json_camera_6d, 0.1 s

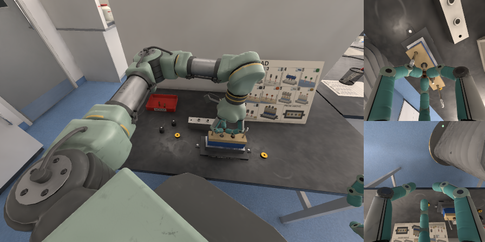R 344 180 242, 0 70 72, -80 -43 42, 41, tips 0 -29 146, 24 14 146, -24 14 146. L 161 38 509, 0 70 72, 11 -71 69, 11, tips 0 13 132, 12 -6 132, -12 -6 132. Base. Head 37 46. Camera 1332, 0 -69 -72
{"right": {"position": [0.344, 0.180, 0.242], "rotation": [-0.599, 0.576, -0.556, -0.801, -0.429, 0.418], "gripper": 0.041, "thumb": [0.000, -0.029, 0.146], "index": [0.024, 0.014, 0.146], "middle": [-0.024, 0.014, 0.146]}, "left": {"position": [0.161, 0.038, 0.509], "rotation": [-0.994, -0.079, 0.079, 0.111, -0.714, 0.691], "gripper": 0.011, "thumb": [0.000, 0.013, 0.132], "index": [0.012, -0.006, 0.132], "middle": [-0.012, -0.006, 0.132]}, "base": [0.000, 0.000, 0.000], "head": [0.642, 0.800]}

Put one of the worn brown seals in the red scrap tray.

{"right": {"position": [0.344, 0.180, 0.242], "rotation": [-0.599, 0.576, -0.557, -0.801, -0.429, 0.418], "gripper": 0.041, "thumb": [0.000, -0.029, 0.146], "index": [0.025, 0.014, 0.147], "middle": [-0.025, 0.014, 0.147]}, "left": {"position": [0.160, 0.032, 0.502], "rotation": [-0.992, -0.092, 0.090, 0.129, -0.712, 0.690], "gripper": 0.000, "thumb": [0.000, 0.011, 0.131], "index": [0.009, -0.005, 0.130], "middle": [-0.009, -0.005, 0.131]}, "base": [0.000, 0.000, 0.000], "head": [0.640, 0.800]}
